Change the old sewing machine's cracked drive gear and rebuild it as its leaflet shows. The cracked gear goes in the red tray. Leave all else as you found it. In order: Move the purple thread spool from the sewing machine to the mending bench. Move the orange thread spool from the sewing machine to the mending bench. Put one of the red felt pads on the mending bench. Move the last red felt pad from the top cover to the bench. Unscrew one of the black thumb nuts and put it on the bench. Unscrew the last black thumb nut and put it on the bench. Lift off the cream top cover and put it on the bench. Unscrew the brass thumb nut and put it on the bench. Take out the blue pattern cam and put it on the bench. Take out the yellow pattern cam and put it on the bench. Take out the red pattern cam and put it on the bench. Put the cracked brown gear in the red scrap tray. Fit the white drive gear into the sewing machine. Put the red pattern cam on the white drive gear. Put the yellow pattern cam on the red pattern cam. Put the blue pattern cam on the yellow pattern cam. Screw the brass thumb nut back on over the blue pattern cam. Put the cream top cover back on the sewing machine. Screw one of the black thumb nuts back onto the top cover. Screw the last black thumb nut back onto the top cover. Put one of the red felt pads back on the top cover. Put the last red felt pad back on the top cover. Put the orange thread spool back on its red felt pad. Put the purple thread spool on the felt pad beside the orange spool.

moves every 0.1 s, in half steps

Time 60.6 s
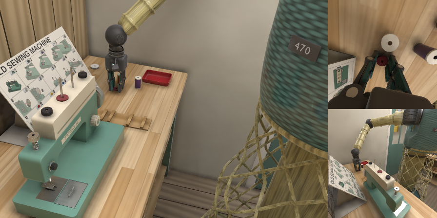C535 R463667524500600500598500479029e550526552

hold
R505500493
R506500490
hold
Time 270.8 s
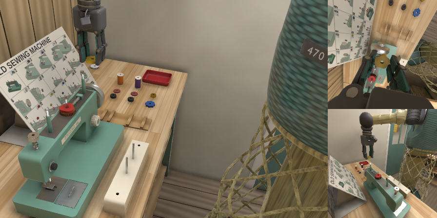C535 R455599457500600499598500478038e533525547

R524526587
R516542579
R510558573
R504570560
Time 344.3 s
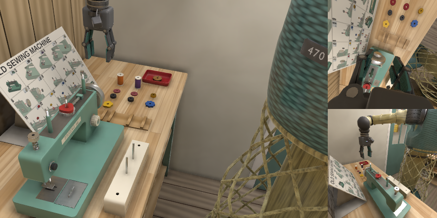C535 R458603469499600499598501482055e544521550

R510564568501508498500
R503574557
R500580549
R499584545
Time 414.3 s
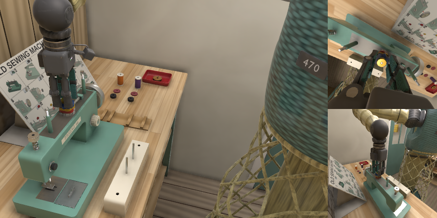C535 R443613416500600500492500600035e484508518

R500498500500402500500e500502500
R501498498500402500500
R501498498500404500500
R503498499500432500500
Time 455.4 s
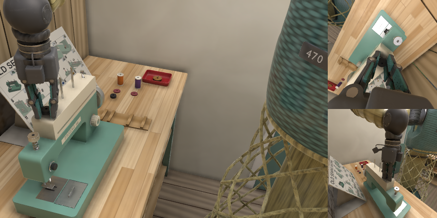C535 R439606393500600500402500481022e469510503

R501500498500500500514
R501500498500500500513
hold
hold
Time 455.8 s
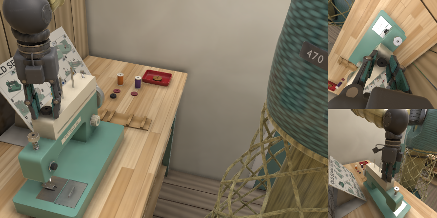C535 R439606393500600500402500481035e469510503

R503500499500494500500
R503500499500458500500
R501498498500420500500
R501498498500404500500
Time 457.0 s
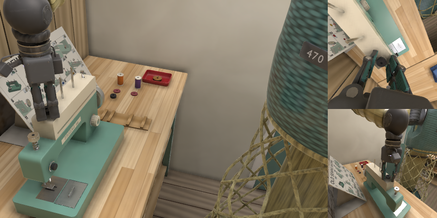C535 R439606393500600500552500414035e468508502

R502498501500402500500
R501498498500402500500
R501498498500402500500
R501498498500402500500e499502502
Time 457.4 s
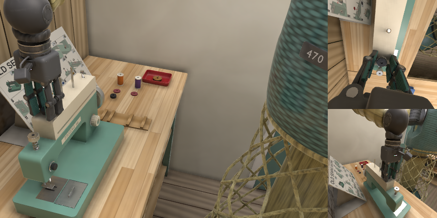C535 R439606393500600500596500473035e468507502

R500498500500402500500
R501502503500404500500
R500500500500404500500
R501498498500402500500
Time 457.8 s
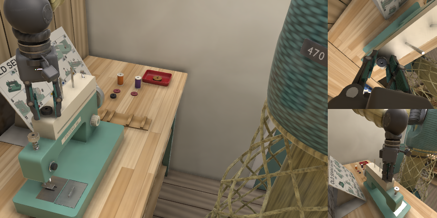C535 R439606393500600500589500546035e468506502

R501498498500402500500e500500500
R503498499500402500500
R500500500500402500500
R501500498500402500500
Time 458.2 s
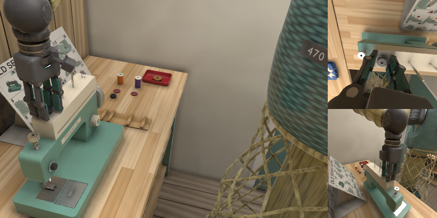C535 R439606393500600500533500595035e468506502

R501500498500402500500e498502499
R501498498500404500500
R500500500500402500500
R501500498500402500500
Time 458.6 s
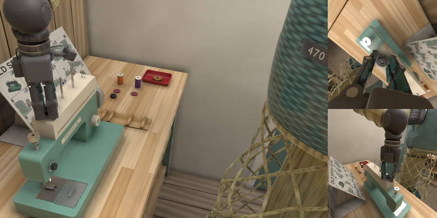C535 R439606393501600500459500591035e468505502

R501498498500402500500e501500498
R501498498499402502500
R503498499500428500500
R501496498500470500500
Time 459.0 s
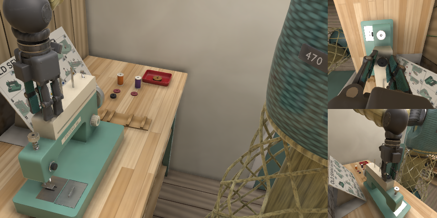C535 R439606393500600500415501552035e468504501

hold
hold
hold
R502502501
R502502501502500501477
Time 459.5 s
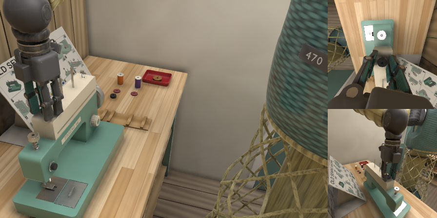C535 R439606393500600500414500552035e468504501

hold
hold
R501500498
hold
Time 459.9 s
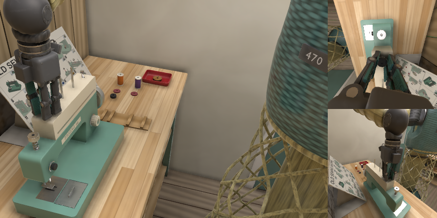C535 R439606393500600500414500552022e468504501

hold
hold
R502502501500506500500
R502502501500542500500
R500502500500580500500
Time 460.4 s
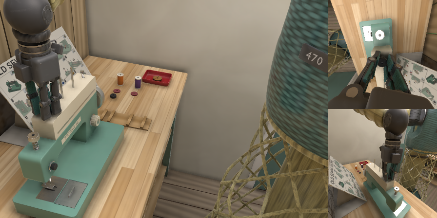C535 R439606393500600501422500563022e468504501

R500502500500596500500
R500502500500598500500e503508503
R500502500500598500500
R500502500499600502500
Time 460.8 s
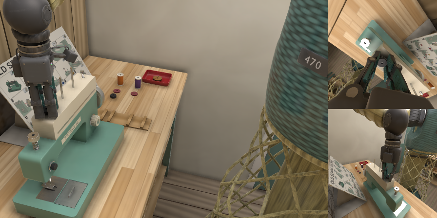C535 R439606393500600500485500599022e468505501

R500502500499600502500
R502502501500600500500e500506504
R502502501500598500500
R502502501500598500500
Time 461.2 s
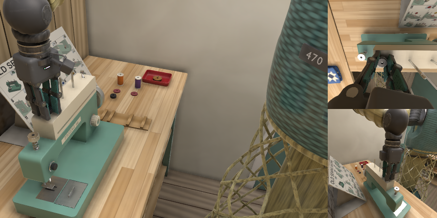C535 R439606393500600500557500582022e468505501

R502502501500598500500
R499502502500598500500e502508505
R499500502500600500500
R502500501502598501500
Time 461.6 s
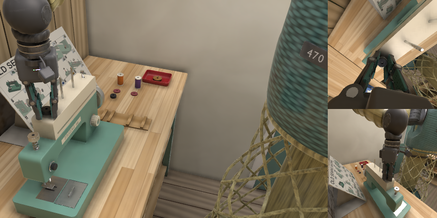C535 R439606393500600500598500521021e468506502

R502500501502598501500
R502500501500598500500e503508503
R502500501500600500500
R502500501502598501500
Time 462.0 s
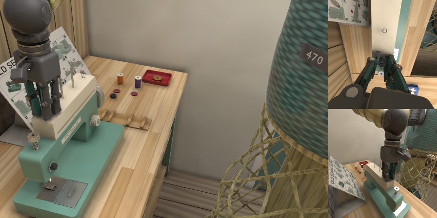C535 R439606393500600500586500448021e469507502

R502500501502598501500
R502500501502598501500e501508503
R502500501502598501500
R502500501502598501500
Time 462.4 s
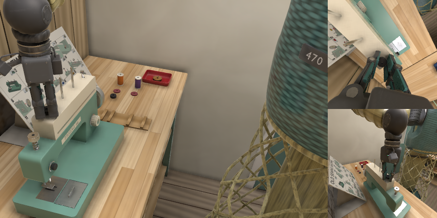C535 R439606393500600500527500404021e469508503

R502502501502598501500
R502500501502598501500
R502500501500598500500e500506500
R502500501500600500500
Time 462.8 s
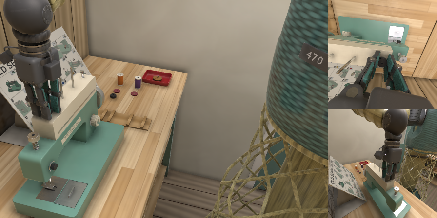C535 R439606393500600500453500412021e469508503

R503500499502598501500
R503500499500598500500
R503500499500596500500e502508501
R503500499501572498500
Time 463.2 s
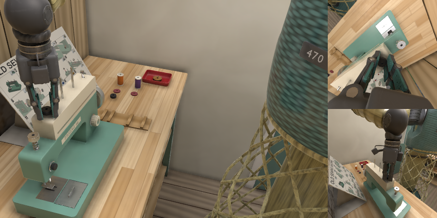C535 R439607393500600500405500468021e469509503

R503500499500532500500
hold
hold
R503500499501498498514
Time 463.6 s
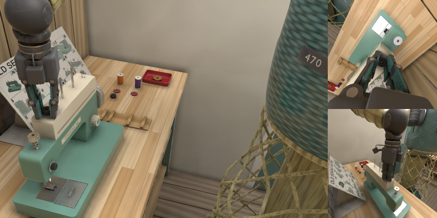C535 R439607393499600500402499481021e469509503

R503500499501498498513
R503500499500500500500
hold
hold
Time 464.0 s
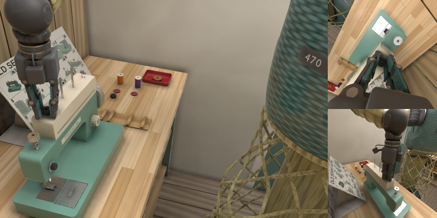C535 R439607393500600500402500481023e469509503

hold
hold
R500498500500474500500
R500498500500432500500
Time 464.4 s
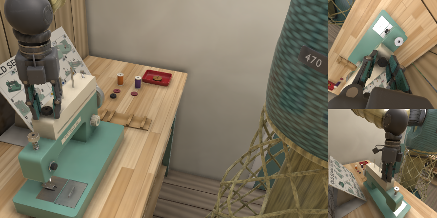C535 R439607394500600500404500473035e469509503

R501500498500408500500
R501500498500402500500e498500499
R501498498500402500500
R501500498500402500500
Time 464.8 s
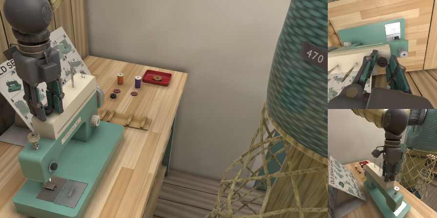C535 R439606393500600500446500416035e469508503

R501502498500402500500
R500498500500402500500e502502501
R500498500500402500500
R502498501500402500500
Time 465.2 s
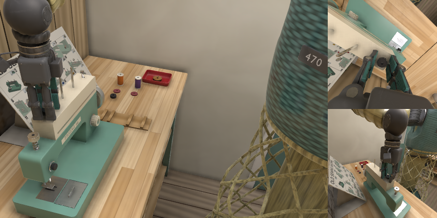C535 R439607393500600500518500402035e469508502

R501498498500402500500
R501500498500404500500
R501500498500404500500e500502500
R502498501500402500500
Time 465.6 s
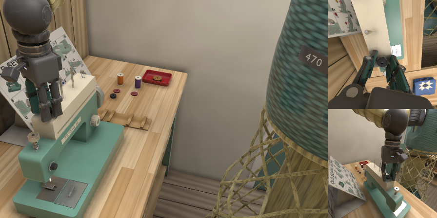C535 R439607393500600500580500440035e469507502

R502498501500400500500
R501500498500402500500
R501500498500404500500
R501498498500402500500e499502502
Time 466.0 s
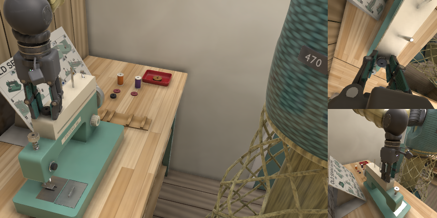C535 R439607393500600500599500512035e468506502

R501498498500402500500
R502502501500402500500
R503502499500402500500
R501498498500402500500e502500501
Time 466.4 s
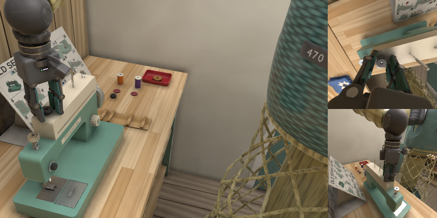C535 R439607393500600500564500577035e468506502

R501496498500402500500
R502498501500402500500
R501498498500402500500
R501500498500402500500
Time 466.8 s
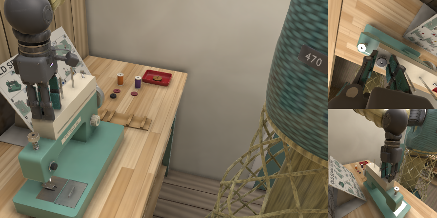C535 R439607394500600500494500600035e468505501

R501500498500402500500e500502500
R501500498500402500500
R501500498500402500500
R501498498500414500500
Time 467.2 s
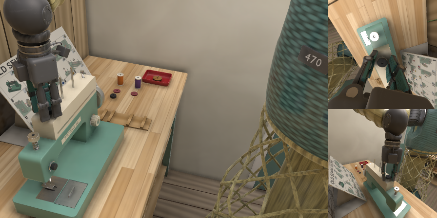C535 R439607393500600500427500568035e468504501

R503498499502454501500
R503498499500486500500
R501500498500498500500
R500500500
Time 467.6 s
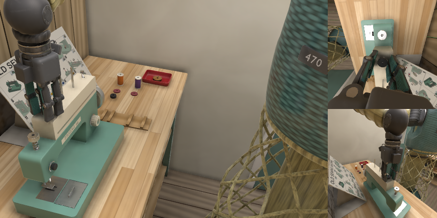C535 R439607393500600500414500551035e468504501

hold
R500498500
R500496500500500500477
hold
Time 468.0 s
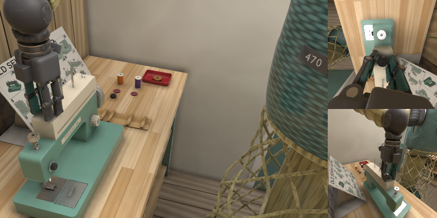C535 R439606393500600500414500551026e468504501

hold
R500500500
hold
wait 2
R500502500500508500500
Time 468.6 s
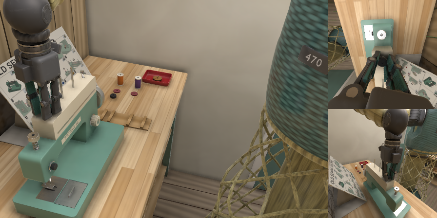C535 R439606393500600500414500551022e468504501

R500502500500542500500e501508503
R500502500500580500500
R500502500499596502500
R500502500500598500500
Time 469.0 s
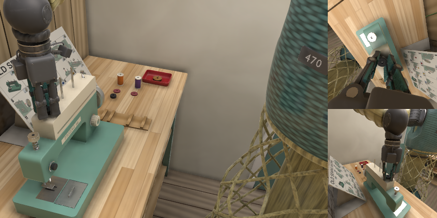C535 R439606393500600500449500586022e468504501

R500502500500600500500e499508502
R500502500500600500500
R499502502500598500500
R499502502500600500500
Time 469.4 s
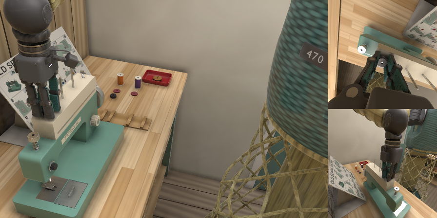C535 R439606393500600500522500598022e468505502

R499502502500600500500e501508503
R499502502500598500500
R499502502500598500500
R499502502500598500500
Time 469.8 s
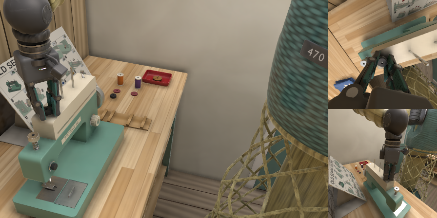C535 R439606393500600500583500556022e468506502

R499502502500600500500e503506503
R499502502500600500500
R499502502500600500500
R499502502500598500500
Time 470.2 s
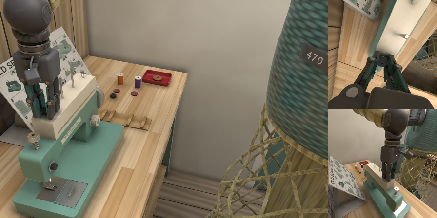C535 R439606393500600500599500483022e468506502

R501502503500598500500e503508503
R501502503500600500500
R501502503500598500500
R501502503500598500500
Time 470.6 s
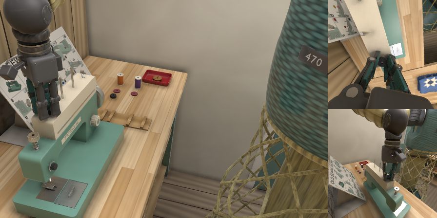C535 R439606393500600500561500421022e469507502

R499502502500600500500e501508503
R499502502500600500500
R499500502500598500500
R499502502500598500500
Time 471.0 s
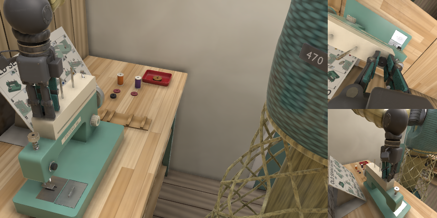C535 R439606393500600500489500401022e469508503

R499502502500598500500e501508503
R499502502500600500500
R499502502500600500500
R500502500500600500500
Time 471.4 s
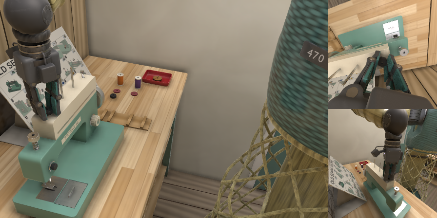C535 R439606393500600500424500435022e469509503

R500502500500598500500
R500502500500572500500e502508501
R500502500500532500500
hold
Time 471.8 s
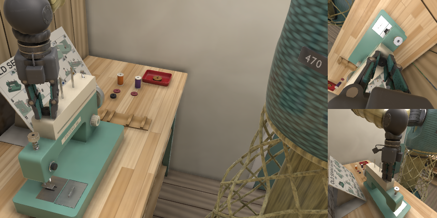C535 R439606393500600500402500481022e469510503

hold
R500502500500498500515
R500502500500498500513
hold
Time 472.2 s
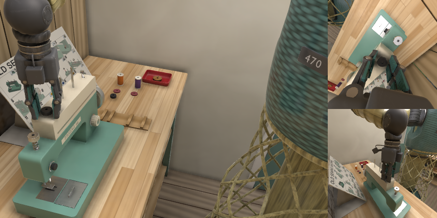C535 R439607394500600500402500481037e469510503

hold
R501498498
R501498498500474500500
R500498500500434500500
